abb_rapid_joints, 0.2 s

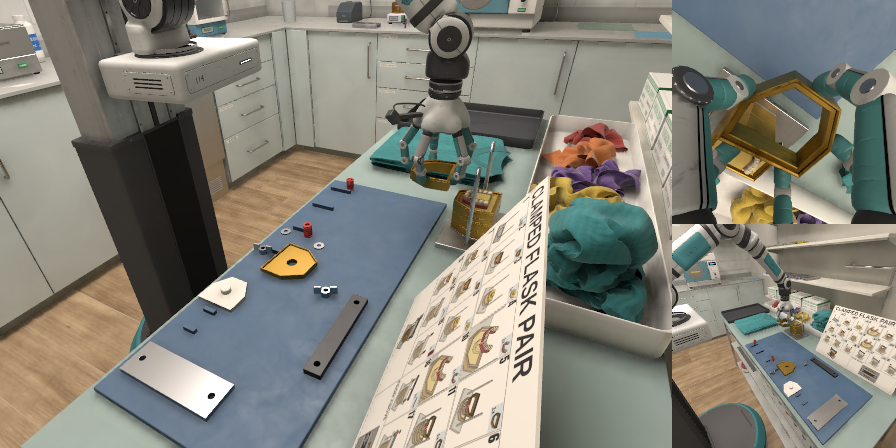R joints -1 49 87 0 44 -66, 658 16 135, -1 0 -100, 38 92 -1, 85, tips 0 -50 146, 48 -16 146, 30 40 146, -31 40 146, -49 -14 146. Torso joints 730. Base. Camera 739 -759 496, -31 78 -54, 94 35 -4
MoveAbsJ [-1.4,49.0,87.5,-0.1,44.0,-66.0], vmax, fine, tool0;
g_MoveTo 85.3;
Set_thumb [0.0,-50.3,146.1];
Set_index [48.4,-16.0,146.2];
Set_middle [30.4,40.4,146.3];
Set_ring [-31.3,40.3,146.1];
Set_little [-49.3,-13.5,146.1];
Set_torso [730.0];
Set_base [0.0,0.0,0.0];

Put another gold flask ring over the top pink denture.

MoveAbsJ [-1.0,56.7,73.2,0.2,50.0,-64.4], vmax, fine, tool0;
g_MoveTo 70.0;
Set_thumb [0.0,-28.2,140.0];
Set_index [17.2,-6.0,135.3];
Set_middle [5.5,18.3,135.3];
Set_ring [-0.6,27.9,136.2];
Set_little [-16.4,-21.5,137.1];
